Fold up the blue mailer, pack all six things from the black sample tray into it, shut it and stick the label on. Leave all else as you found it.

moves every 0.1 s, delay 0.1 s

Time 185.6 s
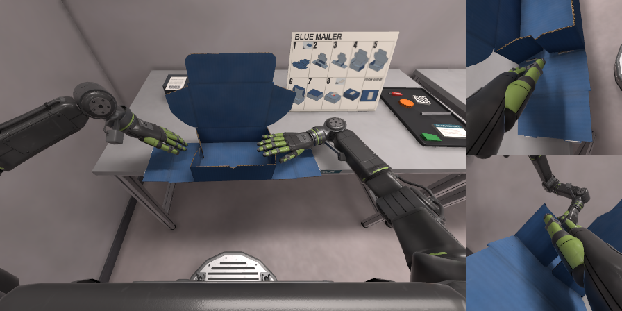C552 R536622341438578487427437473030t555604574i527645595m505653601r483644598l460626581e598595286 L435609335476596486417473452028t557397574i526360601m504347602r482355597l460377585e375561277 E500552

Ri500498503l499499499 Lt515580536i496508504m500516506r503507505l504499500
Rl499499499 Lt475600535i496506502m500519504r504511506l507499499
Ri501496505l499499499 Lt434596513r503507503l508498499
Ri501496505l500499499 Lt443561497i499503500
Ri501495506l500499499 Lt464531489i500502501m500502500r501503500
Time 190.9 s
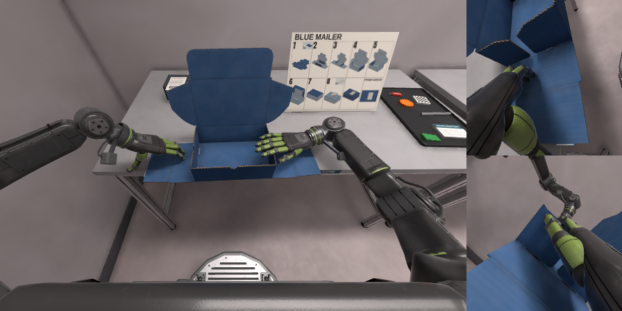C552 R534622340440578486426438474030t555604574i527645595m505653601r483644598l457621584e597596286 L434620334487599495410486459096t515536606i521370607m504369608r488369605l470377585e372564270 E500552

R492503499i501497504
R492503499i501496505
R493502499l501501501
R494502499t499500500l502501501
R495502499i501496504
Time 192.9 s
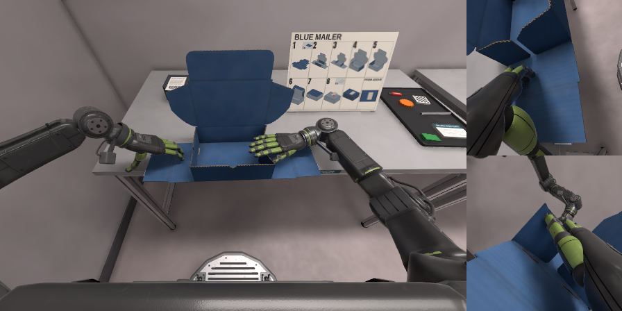C552 R529623340438577485428437472029t555605573i525645595m505653601r483644598l461625583e595597287 L433619333486599494410485459096t515536606i521370607m504370609r488369605l470376585e372564270 E500552

L478489489503500493500m500499498
Ri502496505l497496505 L475494481504500492500m500498498
Ri502494507 L476497475504500491500
Rt498499503l496496505 L478498473503500491500
Ri503493507 L481500471503500491500
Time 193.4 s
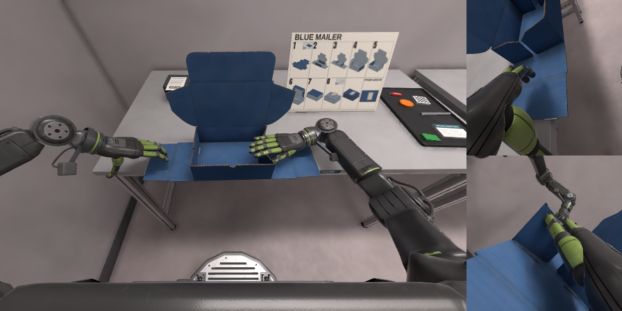C552 R529623340438577485428437472029t555605573i525645595m505653601r483644598l461626582e595597288 L422614324501600501409502459096t515536606i521370607m504370608r488369605l470376585e365555248 E500552

Ri503493507l496495505 L483503470503500492500
Ri503494507 L484507469503500492500
Rt498499503i503495506 L487510469503500493500e501484469
Rl497494505 L488515470503500493500
Rt499498503 L488519473503500493500
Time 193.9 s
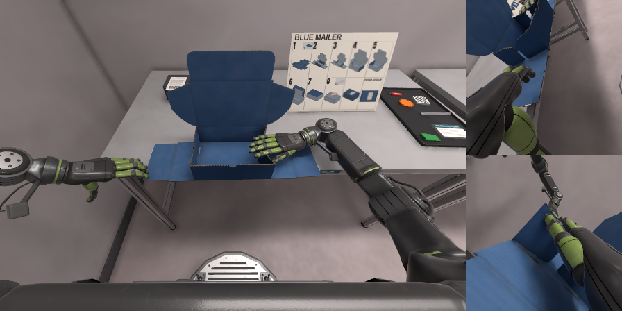C552 R529623340438577485428437472029t555605574i526644596m505653601r483644598l459624584e595597288 L413618308516598508410518459096t515536606i521370607m504370608r488369605l470376585e365545230 E500552

Rl498495505 L486524478503500493500
Rl498497503 L486527484503501492500
Rt498499503i503493507 L489526490503501493500
Rt499499503l498497504 L493523497502501495500
Rt499499503i503494507 L495520500502500496500e498513509
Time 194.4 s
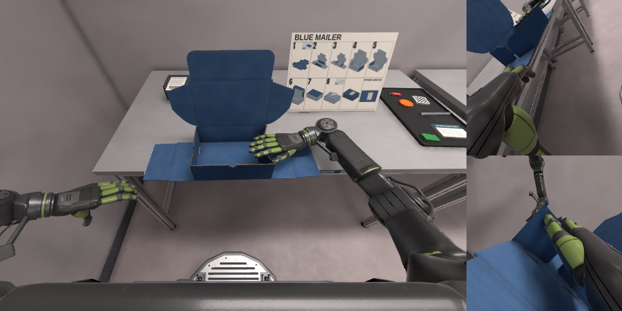C552 R529623341438577485428437472030t556604574i526643597m505653601r483644598l459622586e595597288 L407630298529595513414532461096t515536606i521370607m504370608r488369605l470376585e365546228 E500552

Rt498499503i503494507l499496504e503501498 L496518501501500497500
Rl499495505 L497515501501500498500
Ri502494507 L498509501
Rt498500501l499496504
L501501500
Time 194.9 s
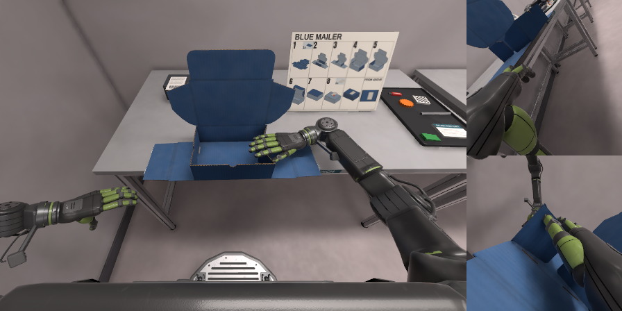C552 R529622341438577485428437472030t556603575i527644596m505653601r483644598l460622586e595596288 L405638298534593516415538462096t515536606i521370607m504370608r488369605l470376585e365552231 E500552

Ri502494507l499497504 L501500501500500500500
hold
Rl498497503
Rl497495504
Rt498501500i502493508
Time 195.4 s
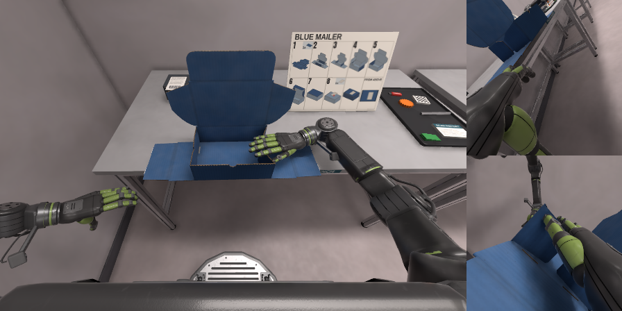C552 R529622341438577485428437472031t556603575i527646595m505653601r483644598l461623586e595596288 L405638298534593516415538462096t515536606i521370607m504370608r488369605l470376585e365552231 E500552

Ri502492508l497498502
hold
Rt499500500i502491509 Li503505505m500505507r497504506l491498498
Rt499500501i502491509 Li505492495m501504507r496499502
Ri502492508 Lm501502505r496497500
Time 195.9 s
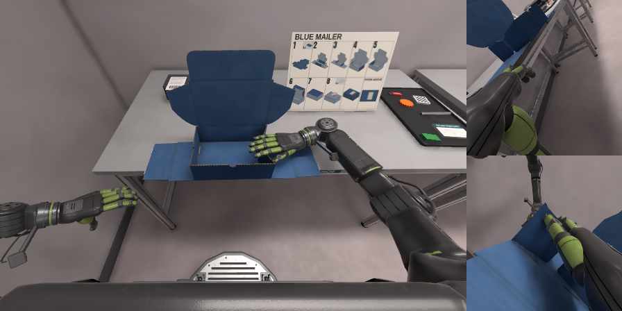C552 R529622341438577485428437472029t556604574i527643597m505653601r483644598l460624584e595596288 L405638298534593516415538462096t515536606i522371608m504370609r487369606l468376585e365552231 E500552

Rt498500501 Li502489491m501496500r498493496
Rt499500501i502493508 Li501493494m500494499r499493496
Rl498496505 Li501495495m500494499r499494496
Rt498500501 Li501497497m500495499r499494496
Rt499500500l498496504 Lm500495498r500495495
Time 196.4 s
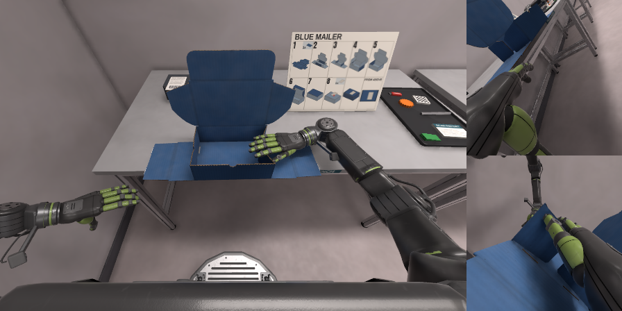C552 R529622341438577485428437472030t556604575i527643597m505653601r483644598l460624584e595596288 L405638298534593516415538462096t515536606i526358598m505367613r483362603l461376584e365552231 E500552

Rl497495505 Lm500494498r500496496
Rt499500500 Lm500495498
Rt498501500i501492508l496495504 Lm500495498
Rl496496503 Lm500495497
Lm500495497
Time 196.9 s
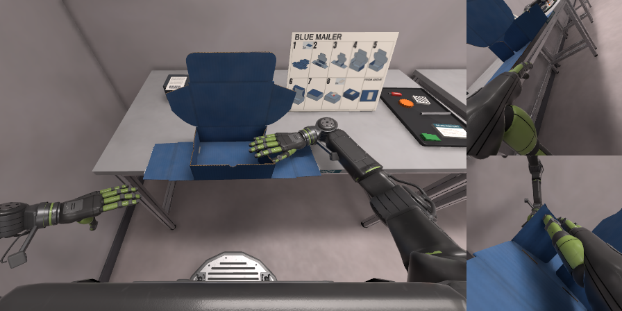C552 R529622341438577485428437471030t556603575i527642598m505653601r483644598l461622586e595596288 L405638298534593516415538462096t515536606i527357597m505358610r482356598l461376584e365552231 E500552

R501513500t498501499l495496502 Lm500495497
R502513500l495497502 L500500502499501502500m500496497
R503513500l495497501 L499501504498503505500m500496497
Ri503494507l495497501 L499502508496504508500m500496497
Rt498501498l495497500 L501503512496505509500m500496497
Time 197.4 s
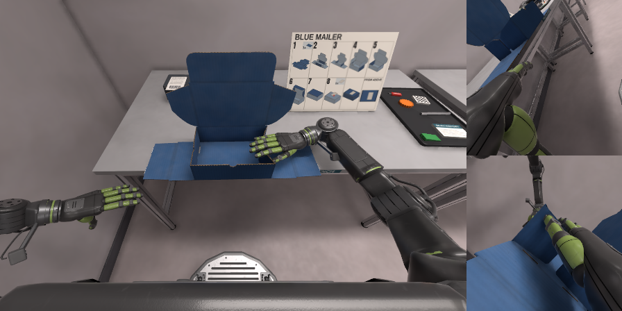C552 R530622341438577486428437471029t555604575i525642598m505653601r483644598l461622586e596596288 L404639299530595513413533464096t515536606i527357597m505350605r482356598l461376584e365552232 E500552

Rt498502498i504494507l495498500 L505503516497504508500m500497498
Rt500501498l496499499 L509503518497502506500
Rt501500499l498498500 L513502516498501504500
Rt500501500i503491510 L515500513m500500499
Rt500500501i503490510l500497501 L514500509
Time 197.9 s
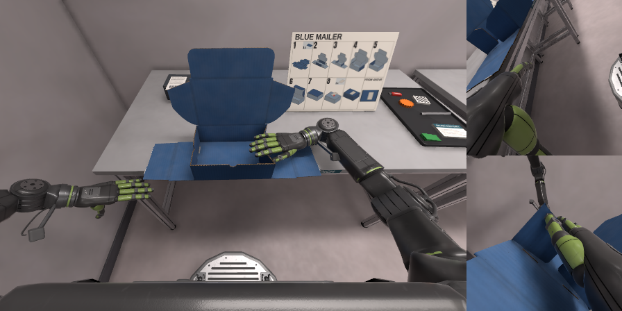C552 R530622341438577485427437473030t555605573i527646594m505653601r483644598l457622584e596596288 L408641307519598507408521467096t515536606i527357597m505346602r482356598l461376584e365553240 E500552

Rt500500501i502490511l500499501 L511500507m500498497
Rt500499501l500499502 Lm500496495
Rt501499501i502490510l501499502
hold
Ri501489511l501498503 L501500501
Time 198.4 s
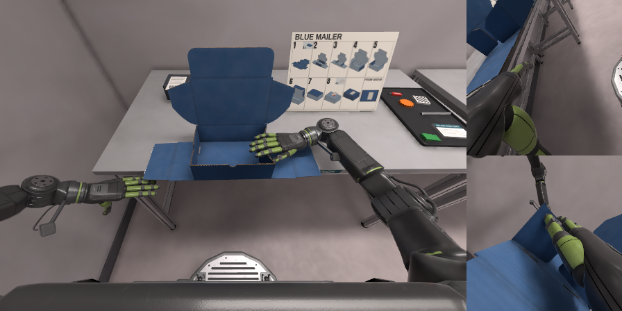C552 R530622341438577485427437474029t555604574i528644596m505653601r483644598l459622583e596596287 L411641309519598507408521467096t515536606i527357597m505345601r482356598l461376584e365554243 E500552

Ri501490510 Lm500499499
Ri501491510l500498504 L501499500
Rl500498504 L501496500
L500493501
Ri501490511 L500490501500500499500
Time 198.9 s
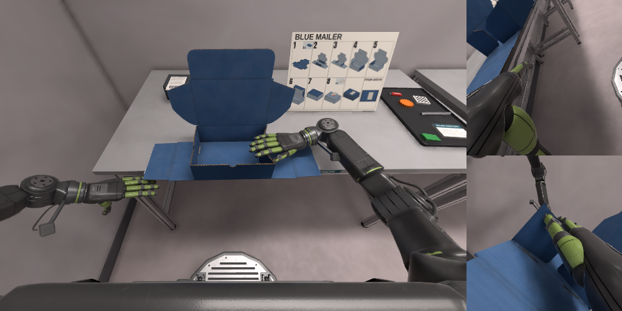C552 R530622341438577485427437473030t555604574i527644596m505653601r483644598l461623584e596596288 L411640309519598507408521467096t515536606i527357597m505345600r482356598l461376584e365554243 E500552

R502511500l499497504 L500487501
Ri501489511 L500485501500501499500m500501501
Ri501490510 L500484501
Ri501490510l498497503 L501484502501500498500m500501501r500499499
Ri501491509 L502485503501500497500m500501501
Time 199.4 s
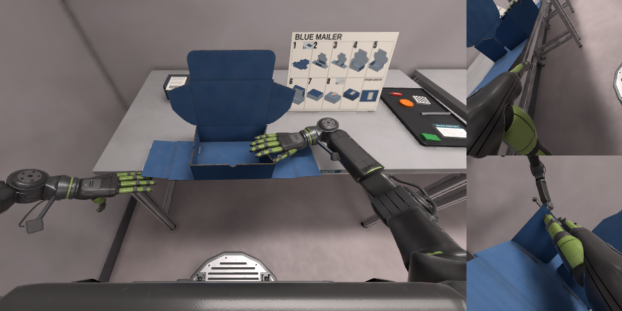C552 R530622341438577485427437473029t556604575i527642598m505653601r483644598l461623585e596596288 L411632309522597508408523468096t515536606i527357597m505346601r483356598l461376584e365553239 E500552

L503485505501501497500
Ri501492509l497497503 L504485506
L505485506500501498500r499500500
Ri501491509 L505485506501501497500r499500501
Ri502491509 L506485506501502497500
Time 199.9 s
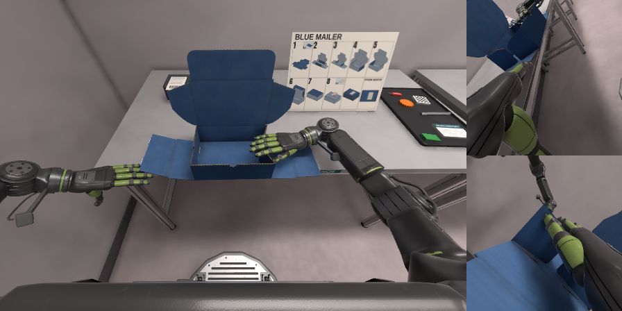C552 R530622341438577485427437473030t556604575i526644596m505653601r483644598l460623585e596596288 L413624311527596509409528470096t515536606i527357597m505348604r482355597l461376584e365552238 E500552

Ri502491509 L507485507501502497500m498498497
Ri502491509 L508486508m498497495r501500500
L508487508500501498500m497495493r500499498
Ri502492509 L508487508501503497500m497494492
L508487509501503496500m498495494r500497496
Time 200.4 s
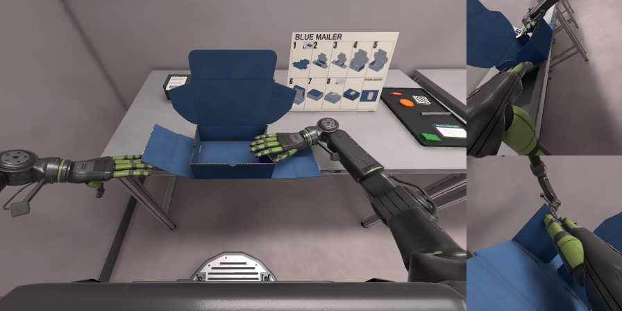C552 R530622341438577485427437473029t556604574i526643597m505653601r483644598l460623585e596596288 L416617314531595509409532473096t515536606i527357597m503346601r482356599l461376584e365552239 E500552

L509488509500503497500m500499500r500496495
Ri502491510 L509489508500502497500m502503505
Ri502490510 L508492507500502498500m504505508
L506496505501502499500m504505507r500499498
L504498503m504503503
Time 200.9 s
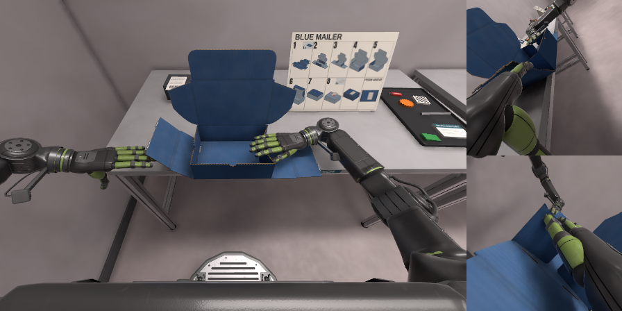C552 R530622341438577485427437473030t556604574i526644597m505653601r483644598l460623585e596596288 L420612318536593509410537478096t515536606i527357597m505349605r482354596l461376584e365553244 E500552

Ri502491509 L502499501500500499500m502495494
Lm500494493r500497496
Lm497495493
Lm494495493
Lm492495492
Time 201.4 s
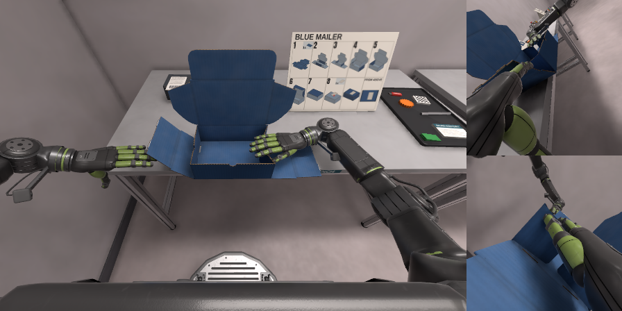C552 R530622341439577485427437473029t556604574i526642598m505653601r483644598l460623585e596596288 L421612318537593509410538479096t515536606i527357597m504348603r483354597l461376584e365553244 E500552

Ri503492509 L502499501t500497503i495516513m496511508r502517515l509503504
L504497502t500489509i494527521m502556524r505551525l511509510
Ri503492509 L506494504500501500500t500488509i495524518m504552523l509510510
Ri502491510 L510489507500502500500t500490507i498517511l503511510
Ri502491509 L513485509500503499500t500494504i500514508m501510502r501510499l501511509
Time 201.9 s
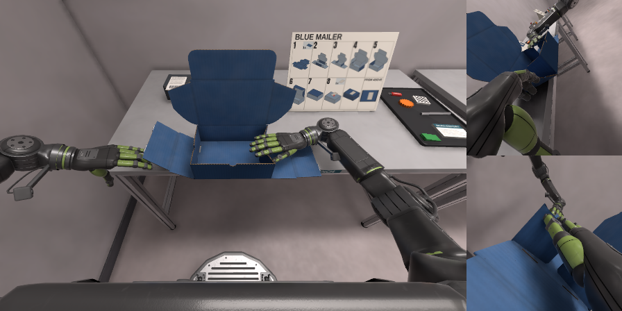C552 R530622341438577485427437473030t556604574i527645595m505653601r483644598l460623585e596596288 L422610319537592509410538479096t515526615i521382617m503397624r487402622l472385594e365553245 E500552

R501509500i502491509 L515483511500503499500t500496503i500512507m500513501r500511500l500510508
R501507500i502491510 L515483513500503499500t500496502i500511505m500512500r500505500l500509506
Ri502491509e500500500 L515483514500503499500t500489505i500511503m500511500r500505500l500511506e503494517
R501507500 L515484514500503499500t500487506i500509501r500503500l500510505
Ri502491509l499498502 L515484516500503499500t500487504i500512500m500503500l501509504
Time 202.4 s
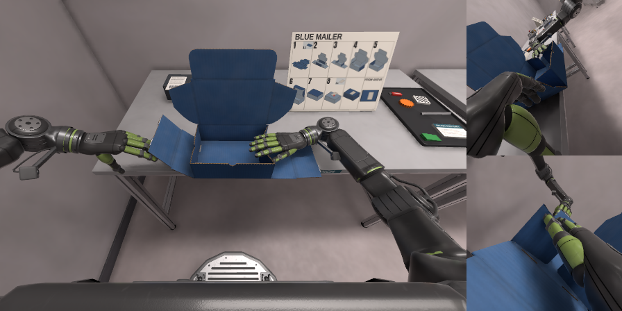C552 R530622341439578485427437473029t556604575i527642598m505653601r483644598l459622586e596596287 L430601325540592507410540485093t515516621i521401626m504414625r488412622l472401605e366551252 E500552

Ri501493507 L514486516500504499500t500489502i500511500l501509503
Ri501494506l500498502 L513486518500505499500t500489501i500510500l500504501
Ri501494506 L514487518500505499500t500488500i500504500l500505501
Rt499500500i501495505l500499501 L517488518500505499500t500489500i500503500l500502500
L519489517500504500500t500499500m500500499
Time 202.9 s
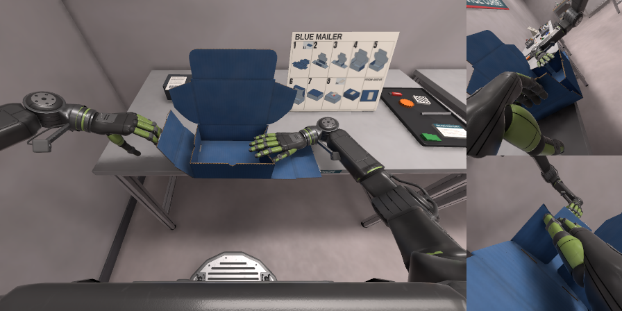C552 R530622340439578485427437474029t556604574i528642599m505653601r483644598l460622586e596596287 L437594334542591503410542492066t515496625i521414626m504416625r488415622l472412609e369549264 E500552

Ri500495505 L519490513500504500500t500487500i500510499m500504499
L518490510501503500500t501475498i500515499m500507499e507503516
Ri500495506 L515492508501502500500t502472496i500514498
L511495505500502500500t500508499i500492500m500494501
Ri500495506 L507496503t499518501i500487501e502504505
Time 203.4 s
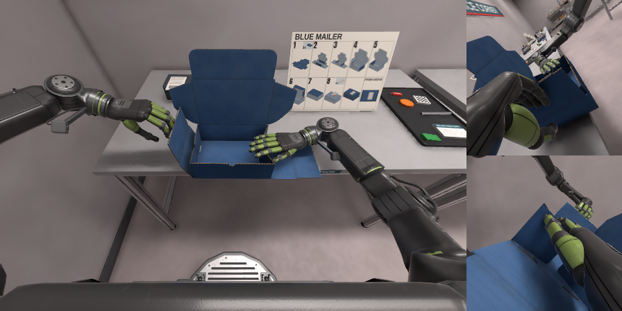C552 R530622340439578485427437473029t555604574i527643597m505653601r483644598l460622585e596596287 L445589340542591501409542498029t516470623i521430624m504423624r488415622l473413609e374549275 E500552

Ri500494506
Rl499499501 Lm500496500
hold
Ri500495506 Lm500497500
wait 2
Ri500494507l499498502 Lm499499500
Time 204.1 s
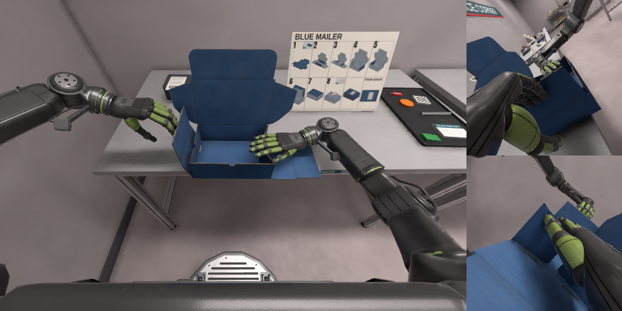C552 R530622340439578485427437473030t555604574i527644596m505653601r483644598l460623585e596596287 L446589341542591501409542499060t515491624i521416625m504415625r488415622l473413609e374550276 E500552

R501508499 L502499500
R501510499l499498502 L503497500
R502511499l499498503 L506495501
R502511499 L510494502
Rl499498503 L513494503
L513495503500501500500m501500501e504503507
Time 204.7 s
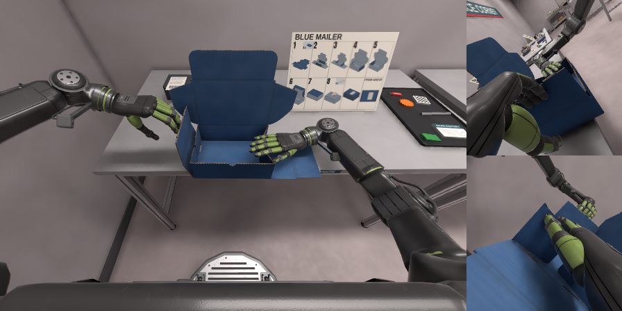C552 R530622341439578485427437473031t555604574i526645595m505653601r483644598l460624584e596596287 L449587341543591500409543499060t515491624i521416625m503415625r488415622l473413609e375550278 E500552

L513496503
Ri502492509l499495505 L513498503
Rl498495506 L514497503
Ri503491510 L515498501
Ri503491510l498498502 L515498500m500500499
